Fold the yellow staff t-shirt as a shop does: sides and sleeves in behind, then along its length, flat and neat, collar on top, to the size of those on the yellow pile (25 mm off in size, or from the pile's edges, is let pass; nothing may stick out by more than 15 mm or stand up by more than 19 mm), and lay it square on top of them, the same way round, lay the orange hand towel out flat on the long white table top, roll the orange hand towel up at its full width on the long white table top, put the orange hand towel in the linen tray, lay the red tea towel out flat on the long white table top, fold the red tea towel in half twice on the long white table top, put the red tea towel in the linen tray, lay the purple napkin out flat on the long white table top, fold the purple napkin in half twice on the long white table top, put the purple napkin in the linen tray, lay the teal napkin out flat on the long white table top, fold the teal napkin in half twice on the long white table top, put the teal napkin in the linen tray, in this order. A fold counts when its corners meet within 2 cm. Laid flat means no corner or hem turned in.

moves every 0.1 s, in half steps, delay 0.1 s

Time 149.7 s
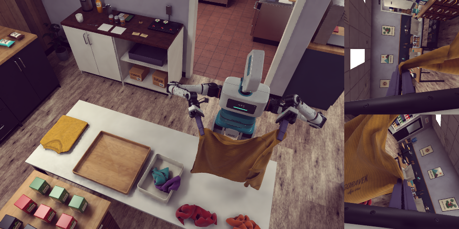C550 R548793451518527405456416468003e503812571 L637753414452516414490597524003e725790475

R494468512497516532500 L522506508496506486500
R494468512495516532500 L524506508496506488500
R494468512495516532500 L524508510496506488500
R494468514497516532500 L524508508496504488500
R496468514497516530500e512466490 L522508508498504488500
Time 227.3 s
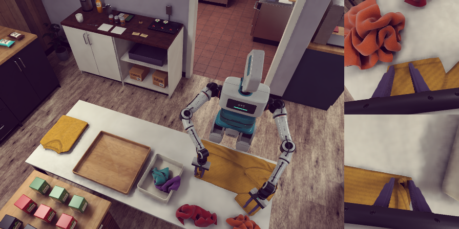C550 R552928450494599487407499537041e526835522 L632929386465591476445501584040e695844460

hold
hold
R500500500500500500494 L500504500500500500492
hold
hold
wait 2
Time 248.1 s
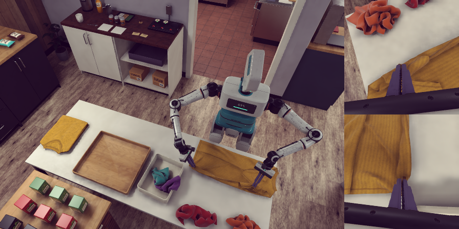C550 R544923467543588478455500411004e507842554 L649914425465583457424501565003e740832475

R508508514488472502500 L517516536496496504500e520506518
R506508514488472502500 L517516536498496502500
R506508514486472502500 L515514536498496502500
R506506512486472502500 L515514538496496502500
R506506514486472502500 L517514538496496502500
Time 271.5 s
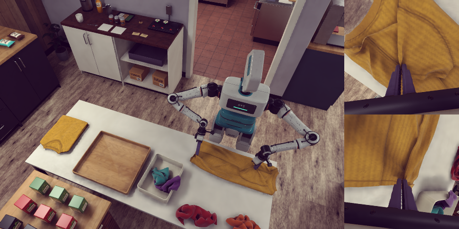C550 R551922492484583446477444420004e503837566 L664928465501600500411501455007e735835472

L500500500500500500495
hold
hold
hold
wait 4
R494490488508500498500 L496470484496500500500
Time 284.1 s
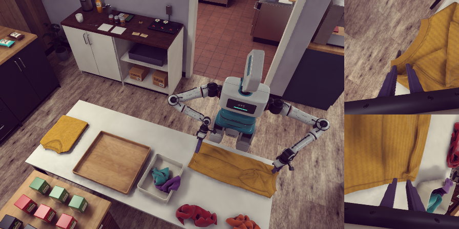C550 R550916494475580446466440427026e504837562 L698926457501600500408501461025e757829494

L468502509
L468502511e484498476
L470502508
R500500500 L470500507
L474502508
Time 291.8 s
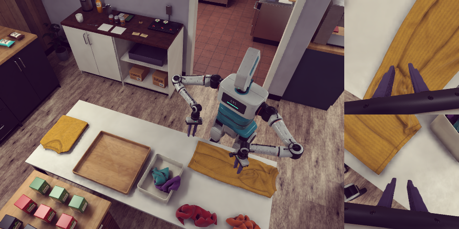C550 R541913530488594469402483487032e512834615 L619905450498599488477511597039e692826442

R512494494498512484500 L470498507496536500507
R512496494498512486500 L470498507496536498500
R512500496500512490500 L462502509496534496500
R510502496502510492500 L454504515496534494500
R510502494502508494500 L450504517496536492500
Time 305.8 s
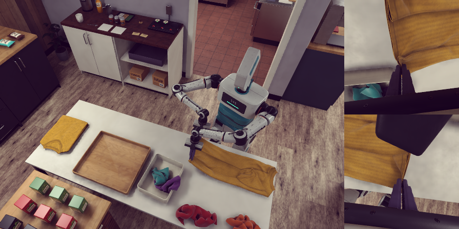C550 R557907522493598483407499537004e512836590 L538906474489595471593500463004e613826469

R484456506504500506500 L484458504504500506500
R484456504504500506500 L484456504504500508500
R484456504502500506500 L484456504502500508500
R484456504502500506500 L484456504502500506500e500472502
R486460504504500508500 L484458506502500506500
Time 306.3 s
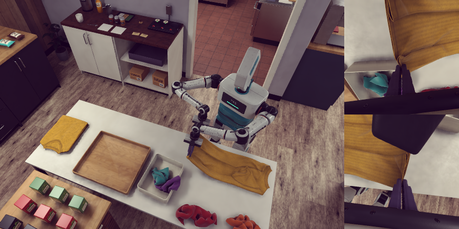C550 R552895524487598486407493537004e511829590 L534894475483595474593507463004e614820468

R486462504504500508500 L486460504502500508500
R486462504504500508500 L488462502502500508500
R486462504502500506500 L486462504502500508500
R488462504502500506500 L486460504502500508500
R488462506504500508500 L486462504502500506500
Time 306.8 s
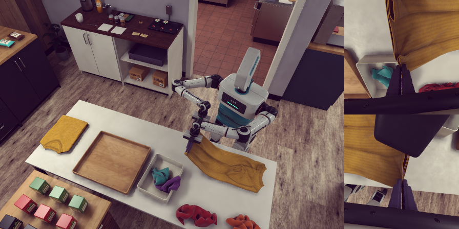C550 R549885525481598489408486536004e511823589 L530883477476594476592514463004e615815467

R488462502504500508500e502470492 L488462504502500506500
R486462502504500508500e500470498 L486462504502500508500
R486464504502500508500 L486462504502500508500
R488466504502500506500 L488466504500498508500
R492476502502500504500 L492476502
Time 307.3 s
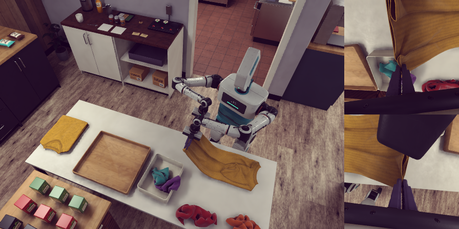C550 R545874526475596491409479536004e512816588 L526873478470593477591520464004e616811467

R498492500 L496492500500500502500
hold
hold
hold
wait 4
R498490500e500486504 L500488500
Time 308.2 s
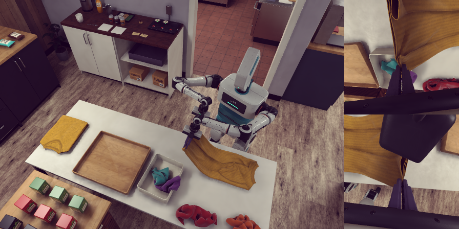C550 R545873526474596491409478536004e512815587 L526872478469592477591521464004e616811467

R496478502e502476508 L498478500
R498474502e502472508 L496474500
R502478498e504474500 L502480500
R526486488502500498500e510478474 L526488488500500498500
R556498477 L554498477
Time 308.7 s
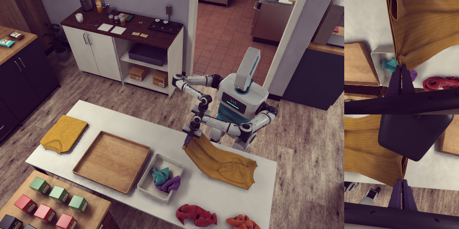C550 R545868526474596491409479536004e514809586 L526867478470592477591521464004e617808466

R568502471502502498500 L568502471502500498500
R570504471502502496500 L572504471502500496500
R568504473500500494500 L570506473502500494500e553492461
R568506473500500494500 L568506473500500494500
R570508473502500496500 L570508473
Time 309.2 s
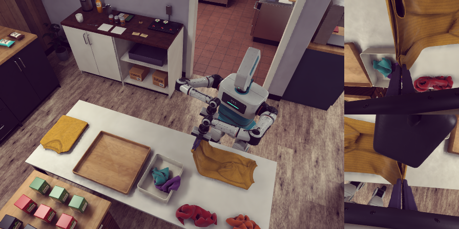C550 R563869518477597493409481536004e521807568 L545868470472593478591519464004e632807454

R568510471 L570510473
R568510471 L568510471502500498500
R568508473500500498500 L566508473
R568508473502500498500 L566508473
R568510473e553494447 L568510471e570504477
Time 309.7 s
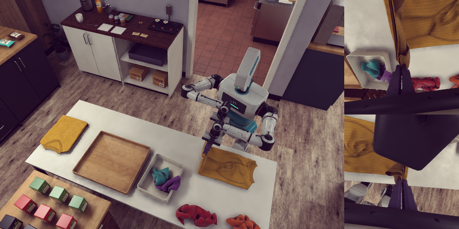C550 R582871510479598495408482536004e533807550 L563870462473594478591518463004e650809445

R566510473 L568510471502500500500e572504481
R566508473500500498500 L566508473e572506485
R566510475502500498500 L566508473502500498500
R562510475 L562508473
R538504485500500500500 L538506483
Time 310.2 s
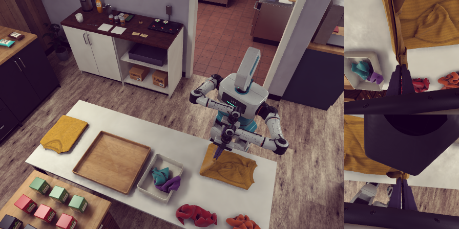C550 R600874503479598497408482536004e548807538 L582873454473594479591518463004e670811441

R512500496 L512502496
hold
L498500500
hold
hold
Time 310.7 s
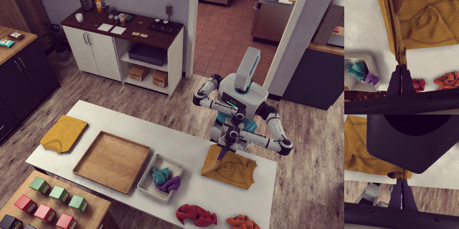C550 R603874502480598497408482536004e550807537 L585873453474594479591518463004e672812441

hold
L500500498
hold
hold
hold
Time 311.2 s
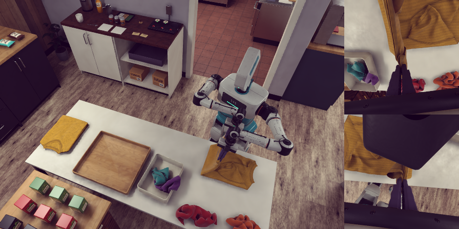C550 R603874501479598497408482536004e550807537 L585873452473594479591518463004e672812441

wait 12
L498498500 B500500501
R498500500 B500500503
L498500502500502500500 B500500504
R498500502500502500500 L496500502 B500500505
R496500502 L494500502 B500500506
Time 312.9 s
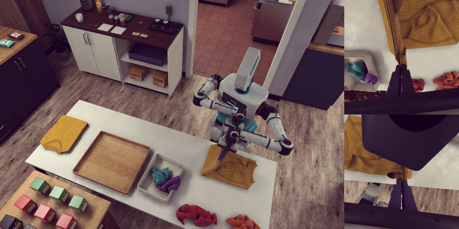C550 R604874501479598496408482535004e550807536 L585873452474594479591518464004e673812441

R494500504500502500500 L492500504500502500500 B500500507
R494500504500502500500 L490500506 B500500508
R494500504500504500500 L488500506500502500500 B500500510
R494500504 L486500506500504500500 B500500511
R492500504502504500500 L484500506500504502500 B500500512
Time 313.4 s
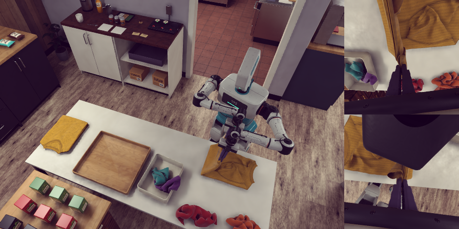C550 R604874501480598496408482535004e549807534 L587873452474594479592517465004e674811442

R490500504502504500500 L482500506500504502500 B500500513
R488500506500504500500 L480500508500504500500 B500500514
R486500508500506500500 L480500510500506500500 B500500514
R486500506500506500500 L478500510500506500500 B500500515
R486500506500506502500 L476500510500506500500 B500500517
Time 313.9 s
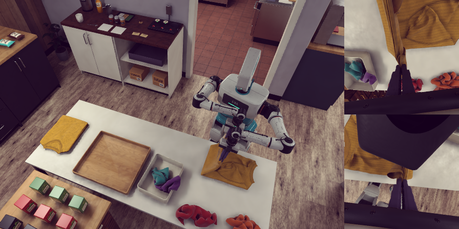C550 R605874501480598496408482534004e548807531 L587873451474594479592517465004e676811444

R486500508500506502500 L476500512500506500500 B500500518
R486500508500506500500 L474498512500506502500 B500500519
R484500508500508500500 L470498512500506502500 B500500519
R482500508500508500500 L470500512500508500500e472492502 B500500520
R482500510500506500500 L468500515500508500500 B500500521
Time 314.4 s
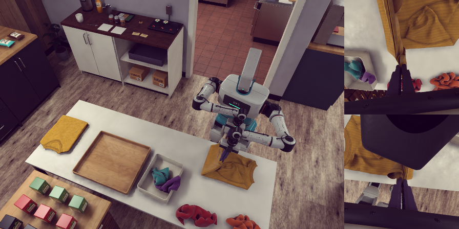C550 R605874500479598496407482533004e547807526 L588873451474594479592518466004e677811448

R482500510500508500500 L468500515500508502500 B500500522
R480500510502508500500 L466500515500508502500 B500500522
R480500510502508500500 L464500515500508500500 B500500522
R478500510500510500500 L464500517500508500500 B500500523
R478500512500510500500 L464500519500510500500 B500500523
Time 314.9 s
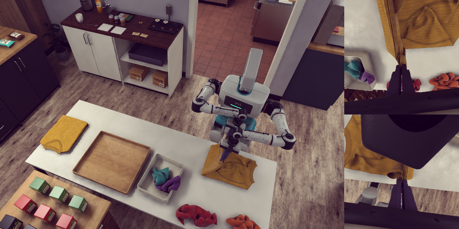C550 R606875500480598496407482533004e546807521 L589873451474594479593518467004e679811451

R478500512500510500500 L462500517500510500500 B500500524
R478500512500508502500 L462500517500508502500 B500500524
R478500510502508502500 L462500517498510502500 B500500524
R478498510502510500500 L462498517498510500500 B500500524
R478500512500510500500 L460498519500510500500 B500500525
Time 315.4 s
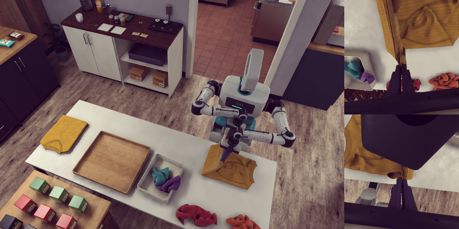C550 R606874500479598496407482533004e545807515 L589873450474594478593517467004e680811456

R478500512500510500500 L458500519500510500500e464494507 B500500525
R476500512500510500500 L460500517500508502500 B500500525
R476500512500510500500 L460498517500510502500 B500500524
R476500512500510500500 L460500519500510500500 B500500524
R476500512502510502500 L458500519500510500500 B500500524
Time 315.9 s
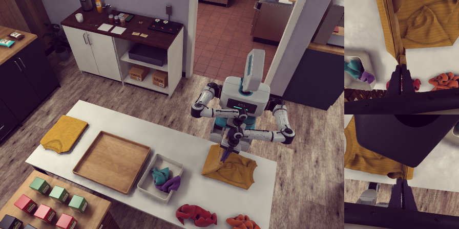C550 R606874500480598496407482533004e544807509 L589873450474594478593517467004e680811461

R476500512502510502500 L460500519500510502500 B500500524
R478500510500510500500 L462500519500510502500 B500500524
R478500510500510500500 L462500517500508500500 B500500523
R478500512500508500500 L460500517500508500500 B500500523
R478500512500508500500 L460500517500510500500 B500500522
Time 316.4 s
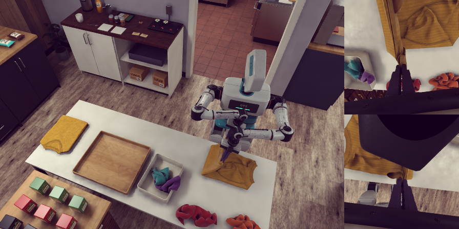C550 R606875500480598496407482533004e544807503 L589873450474594479593518467004e680812467

R478498510500510500500 L462500517500510502500 B500500522
R478498510500510500500 L464500517500508502500 B500500521
R478500510500508502500 L466498517498508500500e468494509 B500500520
R480500510500508502500e482494512 L464498517498508500500e468492509 B500500520
R480500510502508500500 L466500515500508500500 B500500519
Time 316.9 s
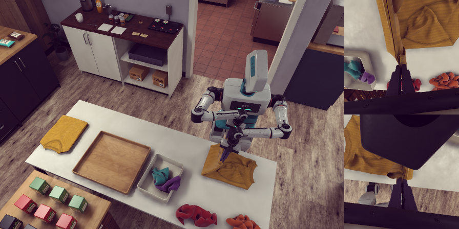C550 R606874500479598496407482533004e544807499 L589873451474594478593517466004e680812472

R482500510502508500500 L468500513500508500500 B500500518
R482500510500508500500 L468500515500508502500 B500500517
R482500508500508500500 L470500514500508502500 B500500517
R484500508500506500500 L472498512500506500500 B500500516
R486500508500506500500 L472500512500506500500 B500500514
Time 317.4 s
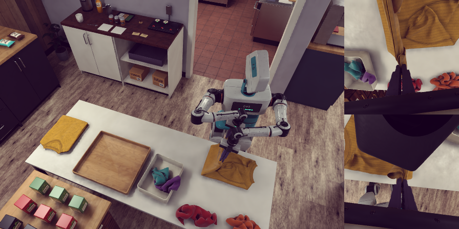C550 R605874501480598496407482534004e544807495 L588873451474594479592518466004e679813476

R486500508500506500500 L474500512500506500500 B500500513
R486500508500506500500 L476500510500506500500 B500500512
R486500506500506502500 L478500508500506500500 B500500512
R488500506500504502500 L480500508500506502500 B500500510
R490500506502504500500 L482500508500504502500 B500500509
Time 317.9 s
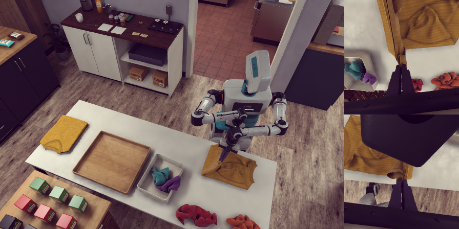C550 R605875501479598496408482534004e544807492 L587873451474594479592518465004e677813479

R490500504500504500500 L484500508500504500500 B500500508
R490500504500504500500 L484500508 B500500507
R492500504500504500500 L486500506500502500500 B500500505
R494500504 L488500504500502500500 B500500504
R496500502500502500500 L490500504500502500500 B500500503
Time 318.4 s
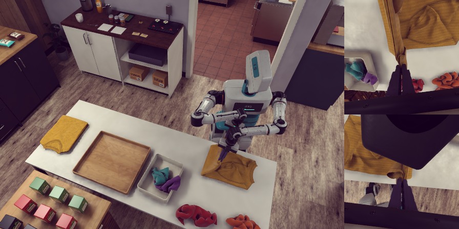C550 R604875501480598496408482535004e543807491 L586873452474594479592518464004e676814481

R496498502 L492498504 B500500502
R496498502500502500500 L494498502498502502500
L496500502
L498500500500502500500
R498500500 L498500500
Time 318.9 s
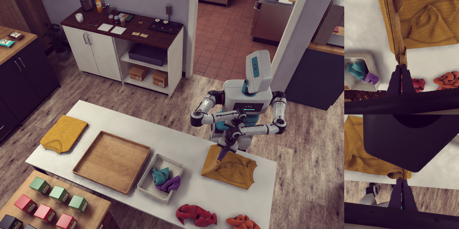C550 R603874501480598497408482536004e543807492 L585873452473594479591518463004e675814482

hold
hold
hold
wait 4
R528512486 L528514486502500500500
R554524471502500502500 L556526471506500502500
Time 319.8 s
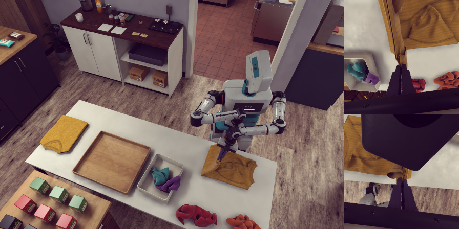C550 R604875501480598496408482536004e545807490 L585873452473594479591518463004e677815481

R565530465 L567530463508500502500
R565528465502500502500 L565530465508502500500
R561528467 L561528469506502500500
R561530467500500500500 L561528469506500502500
R555536469500500502500 L554536471506500502500e542516495
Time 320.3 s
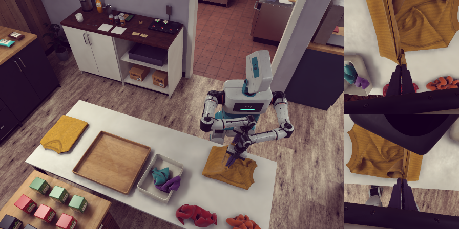C550 R621882492477597499409479536004e563812483 L603881443472595485591521463004e693822477

R546540475500500502500 L544542475e534518497
R540542479500500502500 L540542477504500500500
R540544479 L540542479504500502500
R542544477500500502500 L542544477504500502500
R542542477500500502500 L542542477504500502500
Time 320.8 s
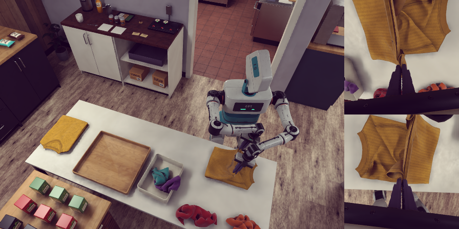C550 R633894485474597500410476536004e577819480 L615893436471595490590524464004e701828477

R540548481 L538546479
R540550481500500500500 L538550481502502502500
R538552481500500502500 L540552483
R534550483 L536548485502500502500
R520530492 L522530492
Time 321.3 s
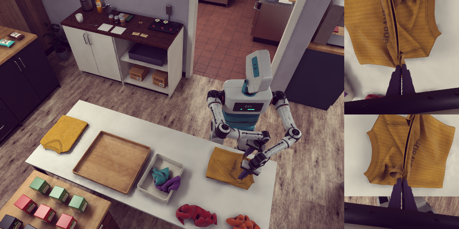C550 R644908480472596501410473536004e590827481 L626906431469595493589526464004e708837478

R508510496 L506510498
R500500500
hold
hold
hold
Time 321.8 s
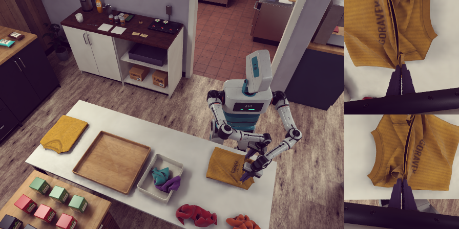C550 R646910479473596500410474536004e591828481 L627909430469595493589526464004e708837479

L498498500
L496498498
hold
hold
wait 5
R512516500502500502500 L510514500502500500500
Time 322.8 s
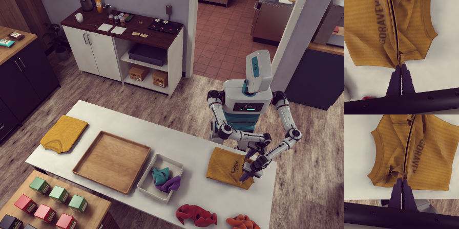C550 R646910479473596500410474536004e591828481 L627909430469595493589526464004e708837478

R522530500 L522530500504500500500e510508502
R526534500e536516507 L528536498504500502500
R526532498500500502500 L526532498
R524532500500500502500 L522530502502502502500
R520530504500500504500 L520530504504502504500
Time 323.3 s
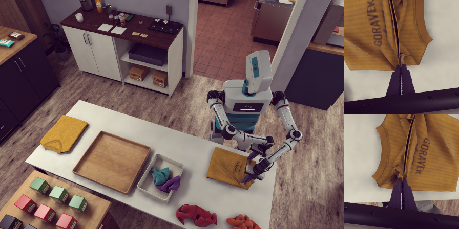C550 R652919479470595502411471535004e600833483 L633917430468595496589528464004e711841480

R518528506502500504500 L518530504504500504500
R516526506 L516528506504500504500
R510516504500498502500e514520508 L510516502
R504504500 L504506500
hold
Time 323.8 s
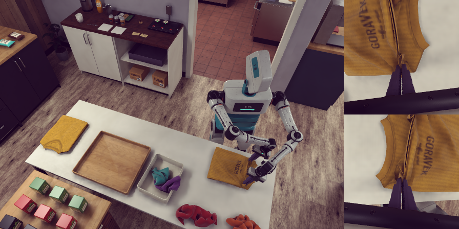C550 R655924480467594503412468534004e605838486 L636923431465594499588532465004e714845481

hold
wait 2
R502500500500502498515 L502500500500500498514
R506502498500502496509 L504500498498500498509
R506502498 L506500498498500498500
R506502498498500498515 L506502498500500496515
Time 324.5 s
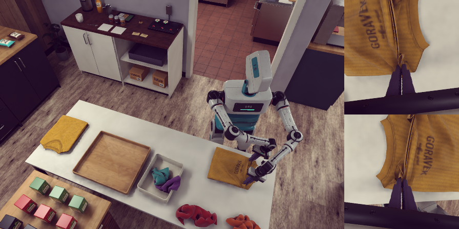C550 R656924479469595503411470535004e605838486 L637923430467594498588530464004e714845481

R508500498 L506502498500500496500
R508500498498500496504 L506500498498500496516
R510500496498500494500 L512500496498500496500
R512500494498500494500 L514500494498500494500
R516498494498500494500 L516498494498500494500
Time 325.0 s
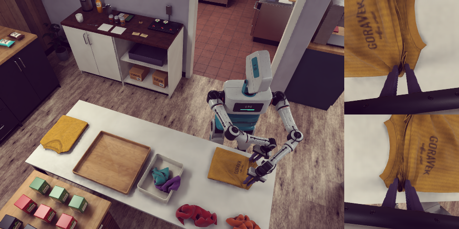C550 R659924478472596501410474536020e605838486 L639923429470595497589526464020e714844480

R516498494498500492503 L516498494498500492503
R516498494498500492500 L516498494498500492500
R514496494498500492500 L514498494496500494500
R512490496496500494500 L512490496496500494500
R508482496496500494500 L508482498498500492500
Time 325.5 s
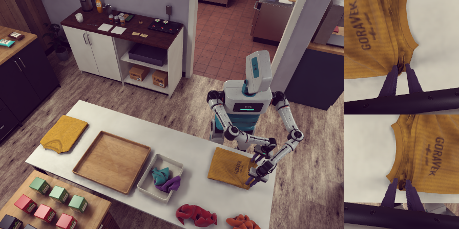C550 R663923477479598499409481536023e604838485 L644922428477597494591520464023e714842480

R508478498498500494500 L506478498498500492500e494476496
R504476498498500494509 L504476498498500494509e496476496
R486464506498500492500 L488464506496500494500e492472494
R464448515496500490515 L468450517494500492515
R454438517496500488500 L458440519492500490500
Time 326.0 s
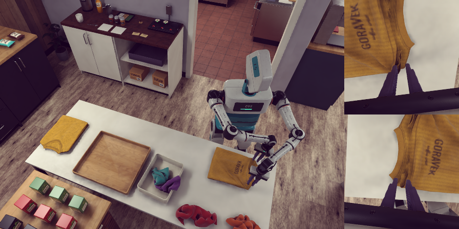C550 R662915477485599496408488537023e595831482 L643914428483598491592513463037e712834479

R456442517498500490500 L462442519492500490500
R474466510 L478464512
R492490504500500500500
hold
L500502498500500500500
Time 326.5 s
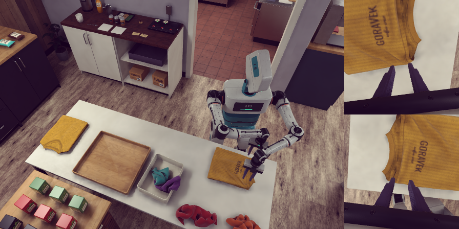C550 R655905480492599493407495537038e585827480 L636904432488598486593506463038e708829478

hold
hold
hold
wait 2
B500500497
B500500489
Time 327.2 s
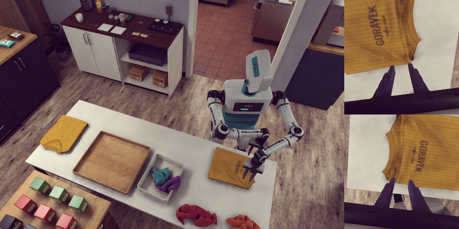C550 R655905480491599493407494537038e585827481 L636904431488598486593506463038e708829477

B500500478
B500500467
R498500500 L498500502 B500500456
L498500502 B500500446
R498500500 L498500500 B500500438
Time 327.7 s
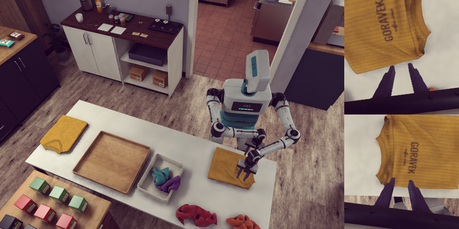C550 R644905479490599494412494548038e573827489 L620904433486598488587506452038e695830469

B500500433
L498500500 B500500428
B500500425
B500500423
B500500424
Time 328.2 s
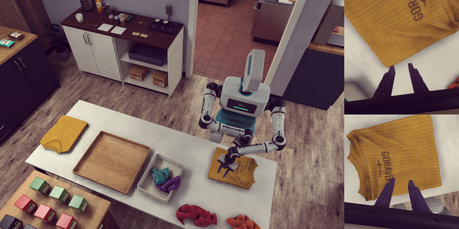C550 R619905481489599497428494569038e554827510 L584905443484598492571506430038e664830458

B500500427
B500500431
B500500437
B500500444
B500500453
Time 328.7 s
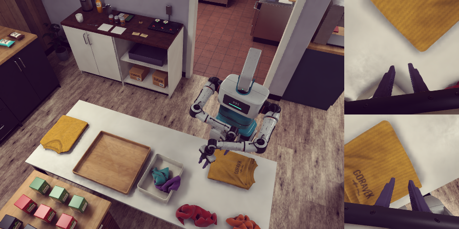C550 R597905489489599500449494586038e542827534 L553905462482598496550506414038e636830455

B500500464
B500500475
L502500498 B500500486
R502500498
L502500498
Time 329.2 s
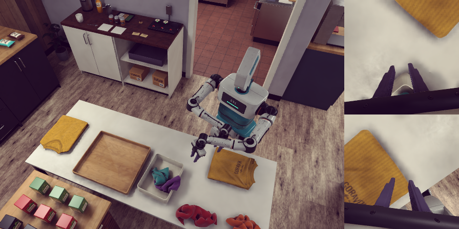C550 R589905494489599501458494591038e539827542 L542904472482598498541506409038e626830455

hold
hold
hold
R502504506496486494500 L520504488498486492500
R504508512492472488504 L540506473494472486504
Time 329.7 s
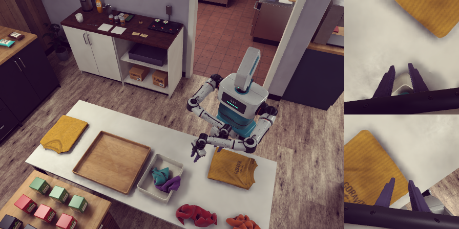C550 R589905494490599501457495590038e538828543 L543905471482598498542505410038e626829455

R504508514490468486500 L546506471492468484500
R504508514492468486500 L546506471494468482500
R504508512492468486500 L546506471494466482497
R504508514492468486500 L546506471494466484500
R504508516492468486500 L546506473492468484500
